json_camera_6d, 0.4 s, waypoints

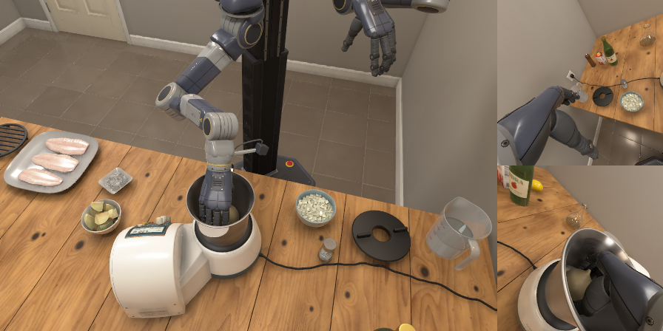R -61 128 875, 0 64 77, -9 76 -64, 63, tips 15 8 124, 21 85 126, 4 86 125, -12 82 122, -28 84 109. L 276 -263 825, 0 64 77, -49 -67 56, 96, tips 15 12 123, 21 -106 124, 4 -106 125, -13 -107 122, -28 -104 102. Camera 926, 0 -64 -77
{"right": {"position": [-0.061, 0.128, 0.875], "rotation": [0.996, 0.068, -0.058, -0.089, 0.765, -0.638], "gripper": 0.063, "thumb": [0.015, 0.008, 0.124], "index": [0.021, 0.085, 0.126], "middle": [0.004, 0.086, 0.125], "ring": [-0.012, 0.082, 0.122], "little": [-0.028, 0.084, 0.109]}, "left": {"position": [0.276, -0.263, 0.825], "rotation": [-0.874, 0.375, -0.310, -0.487, -0.674, 0.556], "gripper": 0.096, "thumb": [0.015, 0.012, 0.123], "index": [0.021, -0.106, 0.124], "middle": [0.004, -0.106, 0.125], "ring": [-0.013, -0.107, 0.122], "little": [-0.028, -0.104, 0.102]}}

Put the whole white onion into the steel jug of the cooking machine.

{"right": {"position": [-0.061, 0.128, 0.875], "rotation": [0.996, 0.068, -0.057, -0.089, 0.765, -0.638], "gripper": 0.067, "thumb": [0.016, 0.005, 0.124], "index": [0.022, 0.088, 0.125], "middle": [0.004, 0.089, 0.125], "ring": [-0.012, 0.085, 0.122], "little": [-0.028, 0.087, 0.109]}, "left": {"position": [0.276, -0.264, 0.825], "rotation": [-0.874, 0.374, -0.311, -0.487, -0.673, 0.557], "gripper": 0.096, "thumb": [0.015, 0.012, 0.123], "index": [0.021, -0.106, 0.124], "middle": [0.004, -0.106, 0.125], "ring": [-0.013, -0.107, 0.122], "little": [-0.028, -0.104, 0.102]}}
